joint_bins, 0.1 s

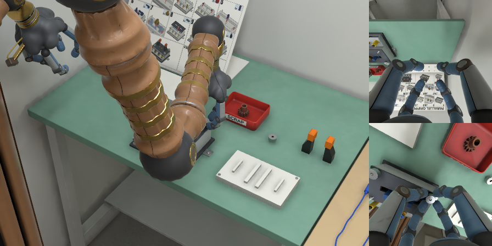R joints 22 13 -52 90 10 -99 130, 570 -55 80, -1 0 -100, -17 -98 0, 25, tips 0 -22 178, 22 0 178, -1 23 178, -22 0 178. L joints 9 -37 3 144 3 -79 -48, 380 304 221, 46 7 -88, -72 61 -33, 50, tips 0 35 179, 35 0 179, 0 -35 179, -34 0 179. Torso joints 646. Base. Camera -348 -800 1102, 56 50 -66, 67 -74 0

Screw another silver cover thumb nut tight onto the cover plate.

128 128 128 128 128 128 128 37 128 128 128 128 128 128 128 128 129 128 128 129 128 128 128 128 128 128 128 64 128 128 128 128 128 128 128 128 128 128 128 128 128 128 128 128
